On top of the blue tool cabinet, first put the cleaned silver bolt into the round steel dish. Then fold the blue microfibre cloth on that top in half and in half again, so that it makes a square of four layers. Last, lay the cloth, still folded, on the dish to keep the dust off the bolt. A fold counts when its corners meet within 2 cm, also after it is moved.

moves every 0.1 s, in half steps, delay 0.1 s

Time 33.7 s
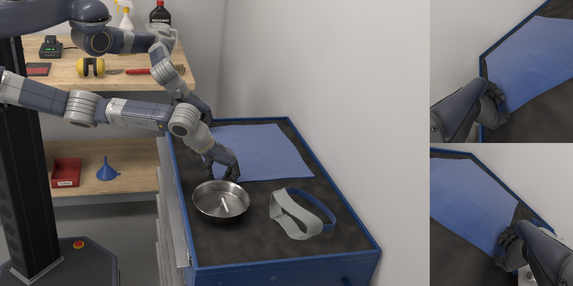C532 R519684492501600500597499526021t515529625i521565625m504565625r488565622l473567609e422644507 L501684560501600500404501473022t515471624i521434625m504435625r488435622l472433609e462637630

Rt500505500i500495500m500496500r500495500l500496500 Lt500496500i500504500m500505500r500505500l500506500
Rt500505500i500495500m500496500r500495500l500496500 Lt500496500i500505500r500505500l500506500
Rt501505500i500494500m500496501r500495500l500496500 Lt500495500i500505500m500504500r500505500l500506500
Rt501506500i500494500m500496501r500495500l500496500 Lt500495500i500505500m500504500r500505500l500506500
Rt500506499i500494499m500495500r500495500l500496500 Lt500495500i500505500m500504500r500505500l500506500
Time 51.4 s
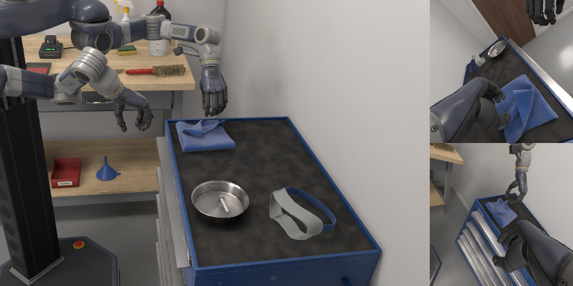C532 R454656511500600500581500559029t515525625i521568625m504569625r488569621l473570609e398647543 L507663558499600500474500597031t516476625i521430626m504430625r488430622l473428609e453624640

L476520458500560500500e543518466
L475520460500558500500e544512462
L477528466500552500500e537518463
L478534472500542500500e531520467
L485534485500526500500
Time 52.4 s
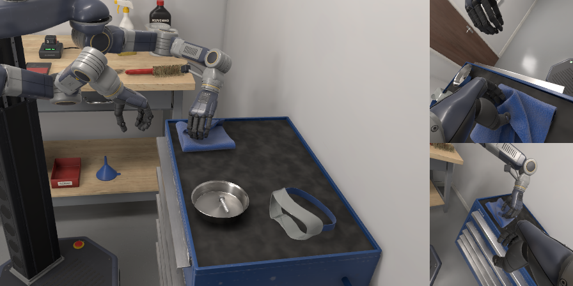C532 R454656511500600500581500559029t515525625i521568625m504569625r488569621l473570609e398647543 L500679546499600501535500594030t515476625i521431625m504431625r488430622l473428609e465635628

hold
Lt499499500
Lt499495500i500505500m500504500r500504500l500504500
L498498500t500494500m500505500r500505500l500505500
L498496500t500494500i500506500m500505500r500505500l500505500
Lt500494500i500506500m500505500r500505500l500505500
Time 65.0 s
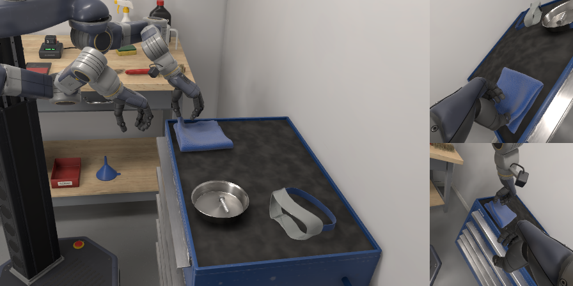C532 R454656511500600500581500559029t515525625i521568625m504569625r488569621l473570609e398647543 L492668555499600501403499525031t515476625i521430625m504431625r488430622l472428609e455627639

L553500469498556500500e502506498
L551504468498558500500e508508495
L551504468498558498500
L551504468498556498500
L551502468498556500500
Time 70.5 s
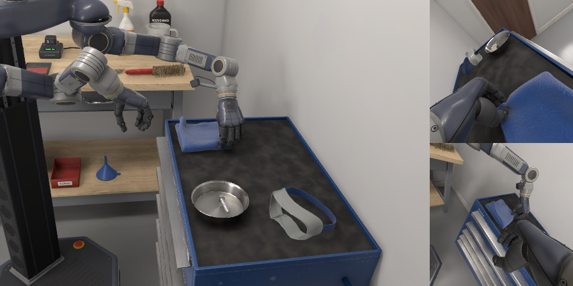C532 R454656511500600500581500559029t515525625i521568625m504569625r488569621l473570609e398647543 L522681538499600500477499597013t515467624i521439626m504439626r487439622l471438610e469637622

Li500498499m500497499r500496500
Lt500504500i500502500
L496486502t500503500
L496464502t500502500m500501500
L491460509
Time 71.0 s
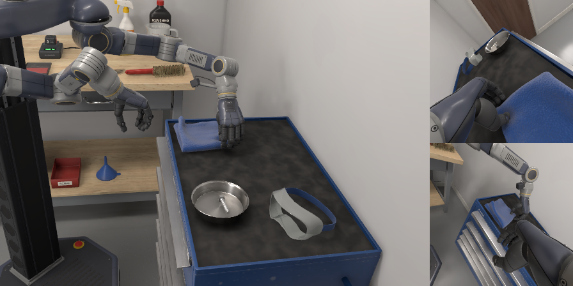C532 R454656511500600500581500559029t515525625i521568625m504569625r488569621l473570609e398647543 L522680538499600501477499597029t515476624i521433625m504432625r487433622l472431609e469636623

L480474524t500498500
L479486528t500497500
L487494515t500497500
hold
hold
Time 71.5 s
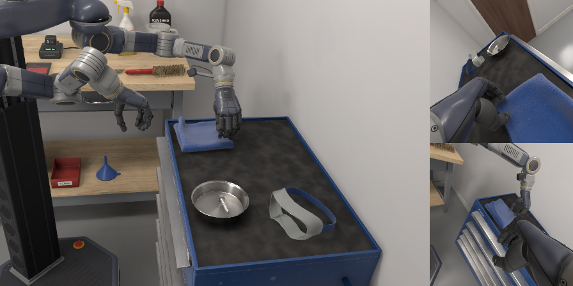C532 R454656511500600500581500559029t515525625i521568625m504569625r488569621l473570609e398647543 L519675543500600500477500597026t515474624i521433625m504433625r487433622l472431609e466635626

hold
hold
L496520500e498504500
L496540500e496512500
L498542500e494520497
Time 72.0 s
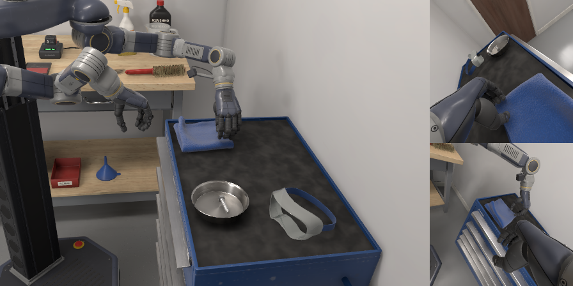C532 R454656511500600500581500559029t515525625i521568625m504569625r488569621l473570609e398647543 L519677543499600501477499597025t515473624i521433625m504433625r487433622l472431609e466635626

L498532500
L498518500t500497500i500501500r500505500l500505500
Lt500492498i500502499m500501500
Lt501487497i500505499m500502500
Lt501490498
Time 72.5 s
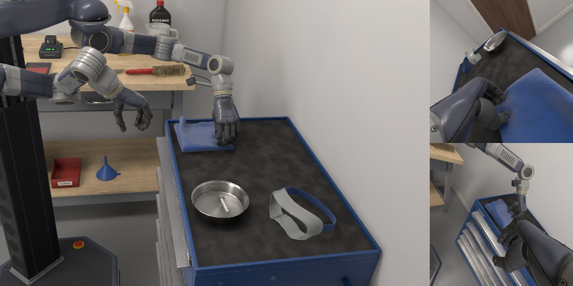C532 R453656511500600500581500559029t515525625i521568625m504569625r488569621l473570609e398647543 L519682543500600500477500597022t515471624i521435625m504434624r487437622l472435609e465638626

L498510502r500501500
L498508504t502484495i499509498m500504499r500501500l500501500
L498506504t504472487i499516495m500508498r500502500l500502500
L498506502t504470485i499517494m500509497r500502500l500502500
Li500516494m500509497r500503500l500503500
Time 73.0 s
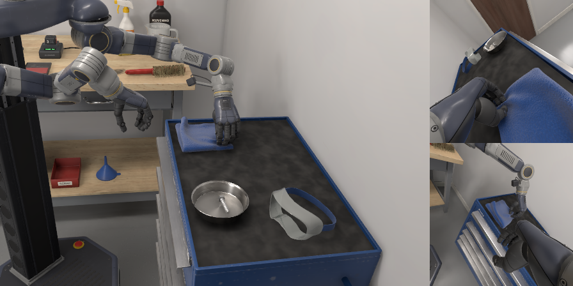C532 R454656511500600500581500559029t515525625i521568625m504569625r488569621l473570609e398647543 L519682542500600500477500597005t516459621i521440624m504437624r487439622l472437609e465638626

Li500517494m500509497
Lt503476487m500510497r500502500l500502500
Li498518493r500502500l500502500
Lt503475487i498518493m501510497r500502500l500502500
Li499519493r500502500l501502500
Lt504474486r500502500
Li498520492m501511496r500502500l500502500
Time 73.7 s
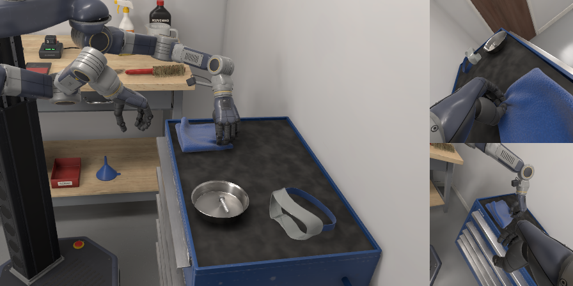C532 R454656511500600500581500559029t515525625i521568625m504569625r488569621l473570609e398647543 L519682542500600500477500597001t517456621i522440625m504440624r487444622l472442609e465638626

Lt502473485m500511496
Li497520492r500501500l500502500
Lr500501500
Lt504472485i499521492m501511496r500501500
Li500521491r500501500l500501500
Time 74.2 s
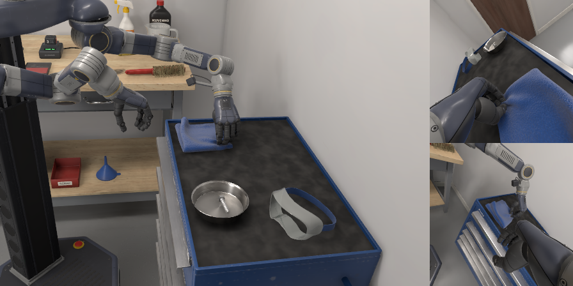C532 R454656511500600500581500559029t515525625i521568625m504569625r488569621l473570609e398647543 L519682542500600500477500597000t515456621i518441625m504442625r487446622l473444609e465638626

Li501522491m501511495r500501500
Lt506471484m501511495r500501500l500501500
L498506502
L496500502r500501500l500501500
L496492502m501511495
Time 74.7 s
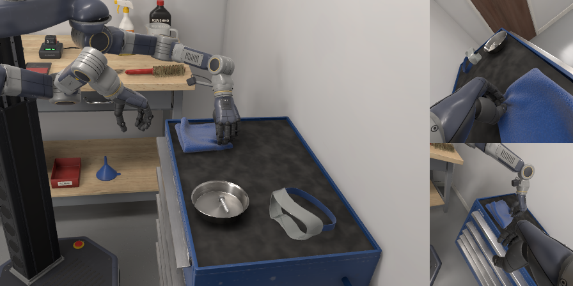C532 R454656511500600500581500559029t515525625i521568625m504569625r488569621l473570609e398647543 L519682543500600500477500597000t516456622i519441625m504442625r487447622l472446609e465638626

L496488502
L496484500
L496486500t504471483i500523490m500511495
hold
Lt503470483r500501500
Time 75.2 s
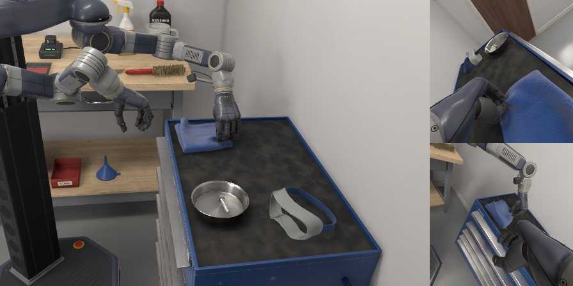C532 R454656511500600500581500559029t515525625i521568625m504569625r488569621l473570609e398647543 L519679543499600500477500597000t518456622i524442626m504445624r487448622l472446609e466637626

Lm501509496l500501500
Li493521491
Lr500501500l500501500
L499500494t500470483l500501500
L499500490m500508496r500501500
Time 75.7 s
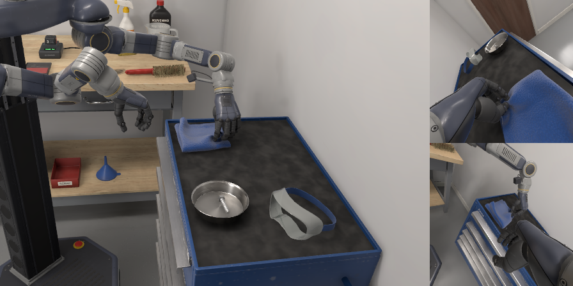C532 R454656511500600500581500559029t515525625i521568625m504569625r488569621l473570609e398647543 L519679543499600500477499597000t521455622i531444625m505448624r487449622l472447609e466637626

L499500488
L499500488l500501500
L499500492t500470482r500501500
L498500496
hold
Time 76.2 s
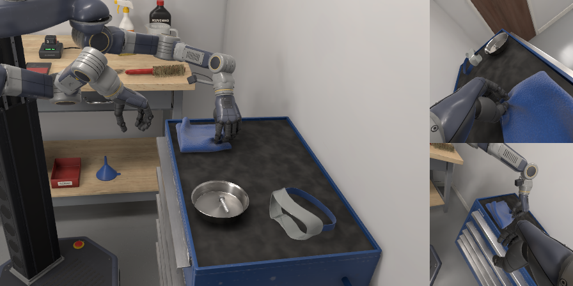C532 R454656511500600500581500559029t515525625i521568625m504569625r488569621l473570609e398647543 L520680540499600501477499597000t521455622i530443626m504448624r487451622l472449609e467637625

hold
L496500502t500470483
L496502502t498479489i490515494m501502498r500496500l500496501
L496504504t495500499i491502498m500492501r500486501l499490501
L498504504t495518502i493490499m500486501r500483500l500484500
L498502504t496523503i496490499m500484502r500488500l500488500
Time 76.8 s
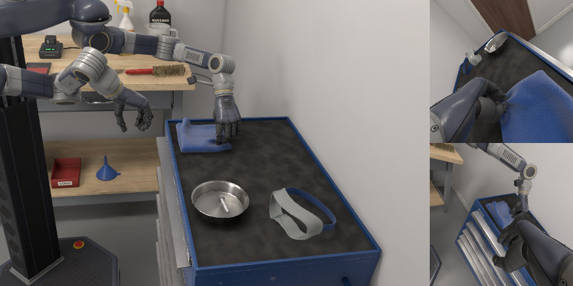C532 R454656511500600500581500559029t515525625i521568625m504569625r488569621l473570609e398647543 L519681541499600500477499597004t516459622i523440625m504441624r487439622l471439610e467638625

L497500506t498522502i497489500m500488501r500491499l501493499
L495498506t499515501i498492500m500494501l501494499
L496498504t499510500r500497500
Lm500498500l500497500
Lt500499500i500497500m500499500r500503500l500502500
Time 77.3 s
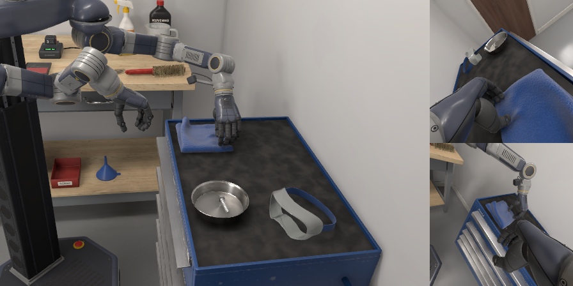C532 R454656511500600500581500559029t515525625i521568625m504569625r488569621l473570609e398647543 L519681542499600500477500597036t514480624i520428625m504430625r487430622l473429609e466638626

Lt501485498i501504499m500503499r500504500l500503500
Lt503471493i501512498m500507498
Lt504462486i500519496m500510497
Lt504472487i500516495m500509497r500502500l500502500
Lt502482491i500513496m500508498r500504500l500504500
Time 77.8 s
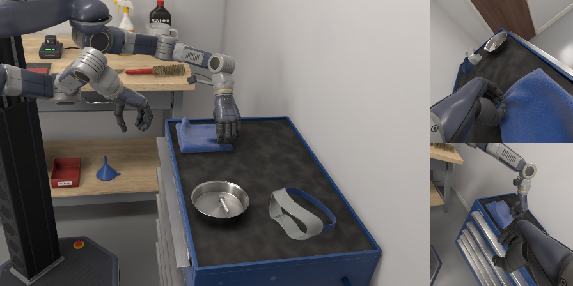C532 R454656511500600500581500559029t515525625i521568625m504569625r488569621l473570609e398647543 L519681542499600500477499597002t517453618i521437624m504437623r487434622l473431609e466638626

Lt501490496i500512497m501506499r500504500l500505500
Lt500496499i499508498m501504500r500504500l500504500
Lt500501501i499506499m500503500r500503500l500503500
Lt499504502i500503499m500500501r500499500l500500501
Lt499514504i500497501m500494501r500493500l500494501
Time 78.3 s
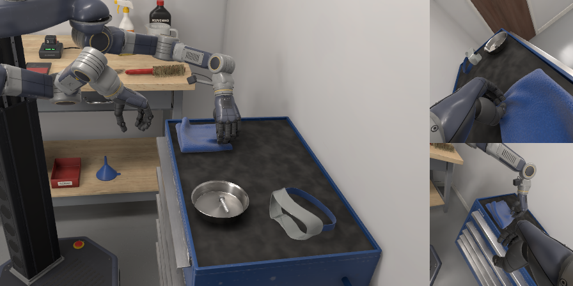C532 R454656511500600500581500559029t515525625i521568625m504569625r488569621l473570609e398647543 L519681542499600500477499597001t517455619i521438624m504439624r487439622l472437609e466638626

Lt499521504i500491501m500489501r500490500l500490500
Lt499520503i500490501r500490500l501491500
Lt499513502i500492501r500494500l500494499
Lt499508501i500494500m500497500
Lt500506500m500497500
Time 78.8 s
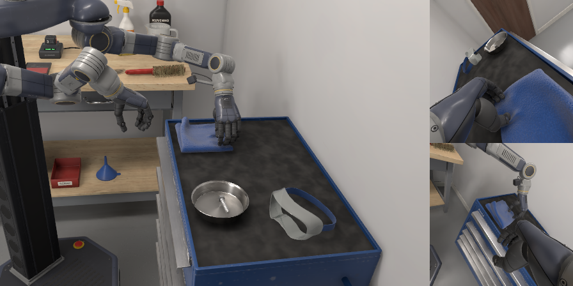C532 R454656511500600500581500559029t515525625i521568625m504569625r488569621l473570609e398647543 L519681542499600500477499597034t515478624i521429625m504429625r487427622l473426609e466638626

Lt500505500
Li501498501
Lt500498500i500499500r500505500l500504500
Lt501489499i500504500m500502500
Lt501481496i500508498m500505499
Lt501481496i500509499m500506499l500502500
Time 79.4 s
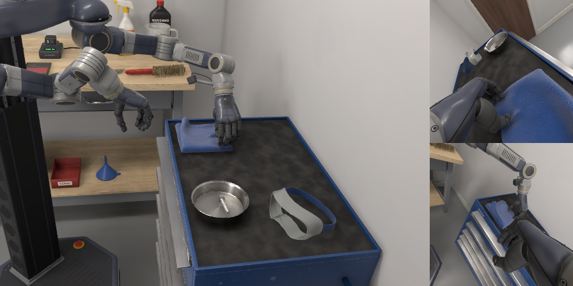C532 R454656511500600500581500559029t515525625i521568625m504569625r488569621l473570609e398647543 L519681542499600500477499597034t515477624i521428625m504427625r487431622l472428609e466638626

Lt500491498i500505499r500502500l500503500
Lt500501501i500501500r500504500l500504500
Lt500502501i500501500m500503500r500505500l500504500
Lt500502501
Lt500503502i500500501m500501501l500502500
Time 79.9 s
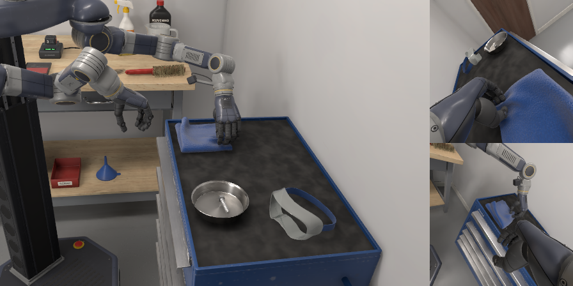C532 R454656511500600500581500559029t515525625i521568625m504569625r488569621l473570609e398647543 L519681542499600500477499597014t516463622i521435624m504433624r487435622l472433609e466638626

Lt499504502r500501500l500502500
Lm500501500r500502500l500502500
Lt500501500i500501500m500502500r500503500l500503500
L496496500
L496474500t500503500i500499500m500499500r500498500l500499501e506482503
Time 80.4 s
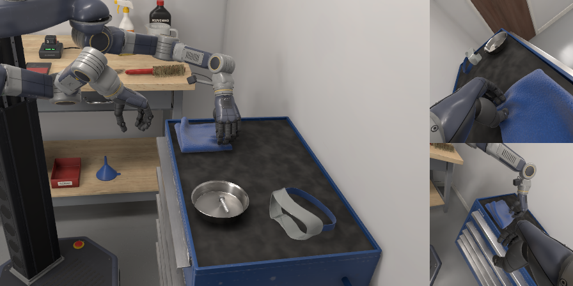C532 R454656511500600500581500559029t515525625i521568625m504569625r488569621l473570609e398647543 L519681542499600500477499597016t515466623i521436625m504435625r487439622l472437609e466638626

L494450495t500509501i500494500m500495500r500491500l500492501e510472501
L477450482t500512501i500491500m500492500r500488500l500489500e508474501
L455466466500502500500t500510501i500493501m500493501r500490500l501490500e506482499
L447484459e504492498
L449494459500502500500m500498500l500497500e507500493
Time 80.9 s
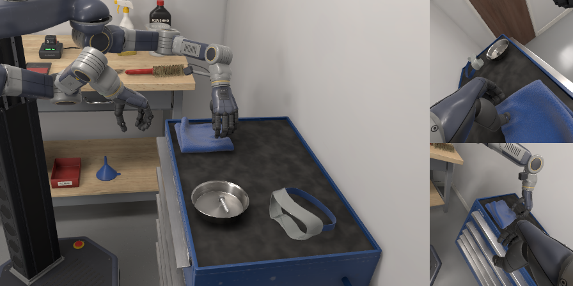C532 R454656511500600500581500559029t515525625i521568625m504569625r488569621l473570609e398647543 L515672538499600501478499597034t515477624i521428625m504428625r487428622l472427610e467632626

L466498473e504498496
hold
hold
hold
hold
